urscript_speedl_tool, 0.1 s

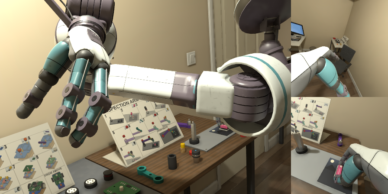R 371 677 1684, -23 94 -23, -70 0 71, 25, tips 21 26 153, 22 87 155, 9 54 84. L -157 137 432, -53 70 -48, -67 0 74, 119, tips 21 14 152, 30 -130 154, 6 -130 154. Base. Camera 720, -3 27 96, 99 10 0

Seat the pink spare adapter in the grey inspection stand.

speedl(in_tool([-0.009, 0.005, 0.003, 0.16, -0.37, 0.07]), a=5) # right
rq_move(235) # right
set_thumb([0.000, 0.000, 0.000]) # right
set_index([0.000, 0.000, 0.000]) # right
set_middle([0.000, 0.000, 0.000]) # right
speedl(in_tool([0.000, 0.000, 0.000, 0.00, 0.00, 0.00]), a=5) # left
rq_move(0) # left
set_thumb([0.000, 0.000, 0.000]) # left
set_index([0.000, 0.000, 0.000]) # left
set_middle([0.000, 0.000, 0.000]) # left
set_base([0.000, 0.000, 0.00])
